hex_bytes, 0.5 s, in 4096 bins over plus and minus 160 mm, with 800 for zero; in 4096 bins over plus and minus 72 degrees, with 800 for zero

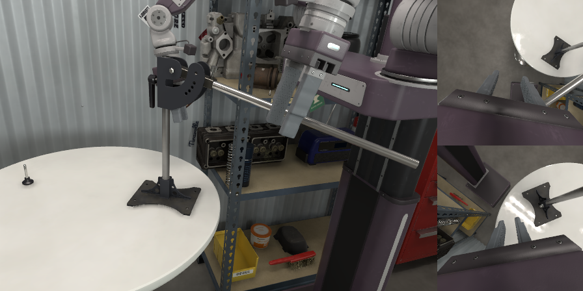R -88 299 867, 24 96 -17, -34 -8 -94, 25. L 114 170 497, -26 96 -9, -18 4 98, 54. Camera 467, 3 40 92, 100 -7 0

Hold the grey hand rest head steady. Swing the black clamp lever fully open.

803A8B5136DD8EAA66CF89E6AF457978A93194A828
